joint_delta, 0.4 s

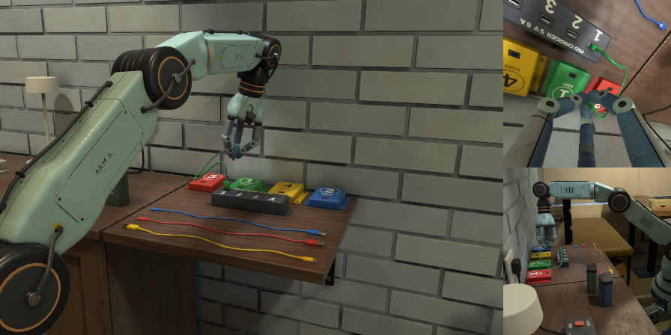R joints 20 31 44 19 94 -99, 599 -133 914, 4 24 -97, 17 96 24, 1, tips 0 -7 146, 8 3 147, -9 3 147. Torso joints 31. Base. Camera -417 -411 1159, 94 22 -26, 23 -97 1

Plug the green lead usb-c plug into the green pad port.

R509523530497455450499t500505497i489495494m511496494
